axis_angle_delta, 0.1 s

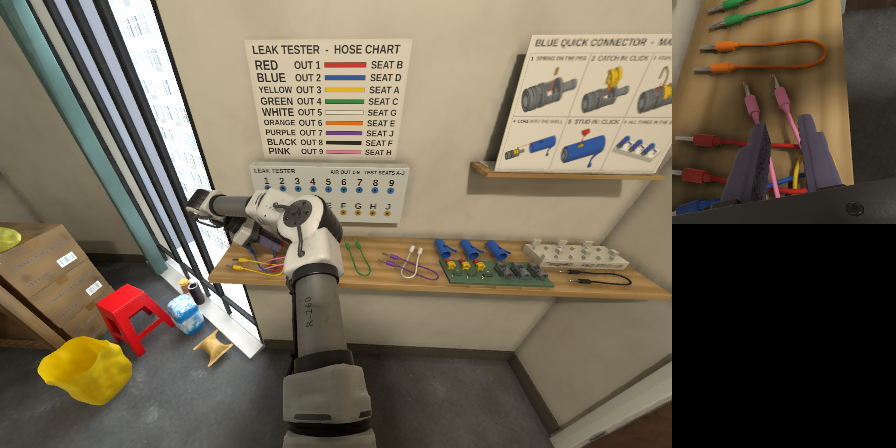R 810 143 942, 8 -73 -68, -99 -11 0, 23. Base. Camera 259 -5 1364, 84 -5 -54, -6 -100 0

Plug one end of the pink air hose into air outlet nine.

position: 1.3 -0.8 -2.9; rotation: -0.94 -0.10 -0.31 6.4
